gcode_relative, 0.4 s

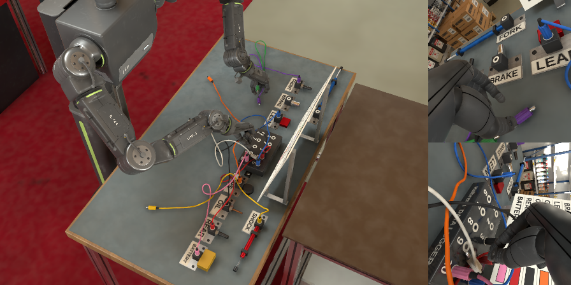R 506 56 86, 55 -13 -82, 21 98 0, 0, tips 12 35 105, 14 44 106, 5 37 58, -8 34 51, -18 34 46. L 423 338 51, 0 0 -100, -89 -46 0, 13, tips 13 -22 105, 13 -57 105, 5 -37 62, -9 -34 55, -17 -33 50. Base. Camera 900 -897 1381, -31 55 -78, 89 46 -3

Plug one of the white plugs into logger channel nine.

T1 G91 G1 X5.4 Y-3.8 Z1.6 A3.6 B14.6 C0.0 S0.0
T1 M100 (thumb) 0.0 2.7 -1.1
T1 M100 (index) 0.1 -3.0 -1.1
T1 M100 (middle) 0.0 -0.1 -0.9
T1 M100 (ring) -1.0 -0.1 -1.1
T1 M100 (little) -0.1 1.2 -1.4
T2 G91 G1 X0.0 Y0.0 Z0.0 A0.0 B0.0 C0.0 S12.7
